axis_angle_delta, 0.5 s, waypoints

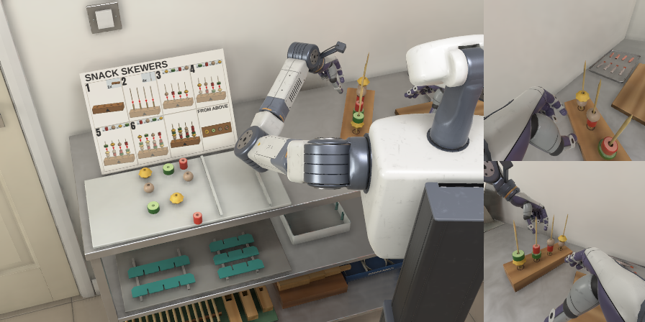R 535 -93 153, -3 48 -88, 94 32 14, 96, tips 15 -12 123, 21 106 124, 4 106 125, -13 107 122, -28 104 102. L 671 118 137, -9 -49 -87, -98 19 0, 22, tips 15 -21 125, 15 -73 126, 6 -44 74, -10 -40 66, -21 -39 60. Base. Camera -840 372 1261, 72 3 -69, 2 -100 -1

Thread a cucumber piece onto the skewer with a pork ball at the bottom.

right position: 0.0 0.0 0.0
left position: -9.6 16.5 2.3; rotation: -0.03 0.00 1.00 12.1; gripper: 2.8; thumb: 0.0 0.3 0.0; index: 0.0 -0.4 0.0; middle: 0.0 0.0 0.0; ring: 0.0 0.0 0.0; little: 0.0 0.0 0.0
base: 0.0 0.0 0.0
